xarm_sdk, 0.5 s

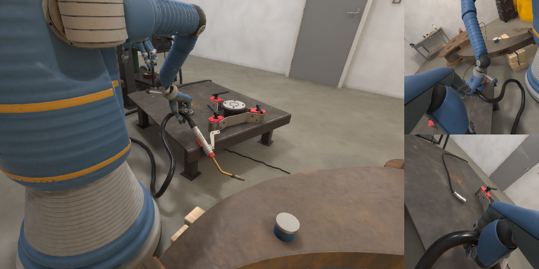R 685 98 103, 6 -15 -99, 98 19 3, 0, tips 26 64 196, 41 78 199, 9 76 198, -19 69 90. L 590 373 426, -1 -1 -100, -29 96 0, 154, tips 26 17 196, 37 -167 198, 7 -168 200, -22 -169 194. Camera -245 -802 744, 68 53 -50, 63 -77 4
right.set_servo_cartesian([684.8, 98.5, 103.1, 178.3, 9.1, 100.6])
right.set_gripper_position(0)
right.move_thumb(25.8, 64.2, 195.7)
right.move_index(40.8, 77.7, 198.6)
right.move_middle(9.2, 75.9, 197.5)
right.move_ring(-18.6, 68.9, 89.6)
left.set_servo_cartesian([589.6, 373.1, 426.1, -179.7, -0.4, -163.2])
left.set_gripper_position(850)
left.move_thumb(26.5, 17.4, 196.4)
left.move_index(37.0, -167.1, 198.5)
left.move_middle(7.0, -167.7, 199.6)
left.move_ring(-22.0, -168.6, 193.7)

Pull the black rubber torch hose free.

right.set_servo_cartesian([682.5, 70.7, 130.1, 178.9, 10.0, 100.7])
right.move_thumb(29.9, 90.3, 185.2)
right.move_index(36.9, 63.7, 192.5)
right.move_middle(8.8, 64.3, 190.4)
right.move_ring(-18.5, 68.5, 90.2)
left.set_servo_cartesian([589.7, 373.0, 426.3, -179.8, -0.4, -163.2])
left.move_thumb(26.4, 17.3, 196.4)
left.move_index(37.1, -167.0, 198.5)
left.move_middle(7.1, -167.6, 199.6)
left.move_ring(-22.1, -168.5, 193.7)
